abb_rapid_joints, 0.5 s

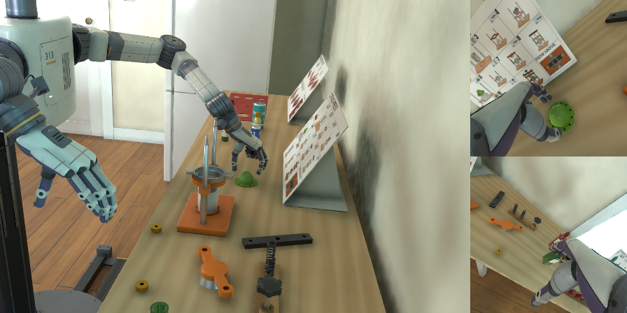R joints -12 59 50 123 71 -98 8, 384 -485 270, 0 0 -100, 100 0 0, 96, tips 15 -12 123, 21 106 124, 4 106 125, -13 107 122, -28 104 102. L joints 80 47 -104 94 45 -50 68, 624 235 49, 0 0 -100, -100 0 0, 63, tips 15 -6 125, 24 -84 125, 6 -85 125, -10 -40 66, -21 -39 60. Torso joints 685. Base. Camera 686 -1105 636, -7 92 -38, 99 10 7
T_ROB_R: MoveAbsJ [-12.0,58.8,50.1,122.9,71.4,-98.0,7.6], vmax, fine, tool0;
T_ROB_R: g_MoveTo 96.0;
T_ROB_R: Set_thumb [15.0,-11.9,123.1];
T_ROB_R: Set_index [21.1,105.6,124.2];
T_ROB_R: Set_middle [4.0,106.2,125.3];
T_ROB_R: Set_ring [-12.5,106.7,121.6];
T_ROB_R: Set_little [-28.1,104.4,102.2];
T_ROB_L: MoveAbsJ [80.3,47.4,-104.2,94.2,44.9,-49.6,68.3], vmax, fine, tool0;
T_ROB_L: g_MoveTo 63.2;
T_ROB_L: Set_thumb [15.4,-6.3,124.8];
T_ROB_L: Set_index [23.9,-83.8,125.3];
T_ROB_L: Set_middle [6.3,-85.2,125.4];
T_ROB_L: Set_ring [-9.8,-39.9,66.4];
T_ROB_L: Set_little [-21.4,-39.2,59.8];
Set_torso [685.1];
Set_base [0.0,0.0,0.0];

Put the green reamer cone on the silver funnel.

T_ROB_L: MoveAbsJ [77.8,46.2,-104.2,92.2,42.6,-47.9,69.2], vmax, fine, tool0;
T_ROB_L: g_MoveTo 58.8;
T_ROB_L: Set_thumb [15.4,-8.4,124.6];
T_ROB_L: Set_index [23.9,-82.6,125.3];
T_ROB_L: Set_middle [6.3,-83.0,125.4];
T_ROB_L: Set_ring [-9.8,-39.9,65.4];
T_ROB_L: Set_little [-20.4,-39.2,59.8];
Set_base [0.0,0.1,0.0];
